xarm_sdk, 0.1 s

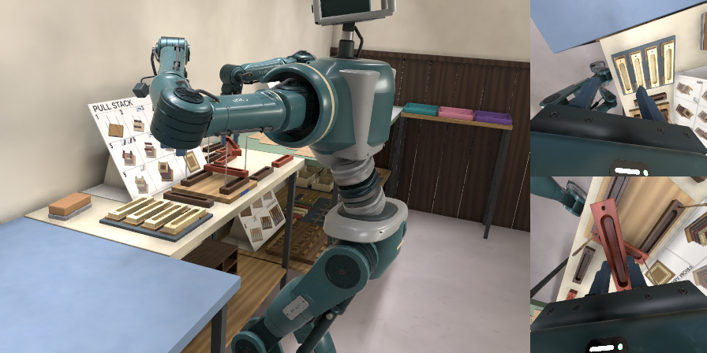R 423 -90 144, 0 0 -100, 64 77 0, 30. L 290 330 225, 0 0 -100, 93 -37 0, 66. Base. Camera -401 1114 493, 47 -83 -30, -86 -51 6
right.set_servo_cartesian([422.9, -90.0, 143.5, 179.9, 0.2, 139.9])
right.set_gripper_position(230)
left.set_servo_cartesian([290.3, 329.7, 224.8, -180.0, 0.0, 68.4])
left.set_gripper_position(509)
base.move(0.0, 0.0, 0.0)

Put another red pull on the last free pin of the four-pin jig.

right.set_servo_cartesian([412.6, -64.8, 159.5, 179.9, 0.2, 149.9])
right.set_gripper_position(155)
left.set_servo_cartesian([290.3, 330.1, 224.4, -180.0, 0.1, 68.4])
base.move(0.0, 0.1, 0.0)
